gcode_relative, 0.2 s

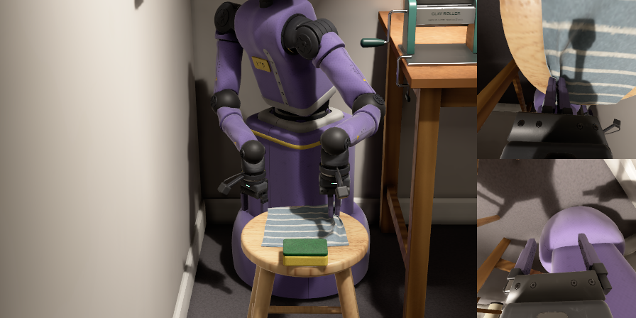R 272 86 331, -1 0 -100, 0 -100 0, 68. L 336 434 476, 0 0 -100, 70 -72 0, 3. Camera 1545 1502 1302, -60 -70 -39, -75 66 -3

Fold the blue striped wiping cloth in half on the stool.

T1 G91 G1 X0.0 Y0.1 Z0.0
T2 G91 G1 X6.1 Y-7.8 Z15.4 A0.5 B0.4 C-0.1 S5.5
